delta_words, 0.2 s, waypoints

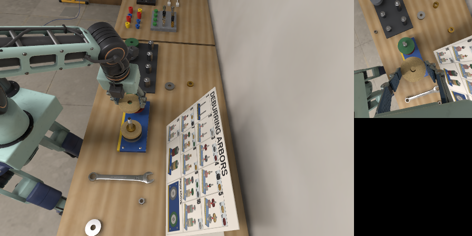R -114 549 428, 3 97 24, 99 -1 -11, 74. Base. Camera 758, 7 83 56, 100 -9 0

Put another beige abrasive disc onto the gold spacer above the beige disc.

R down 3 near 23 tipaway 0 close 10
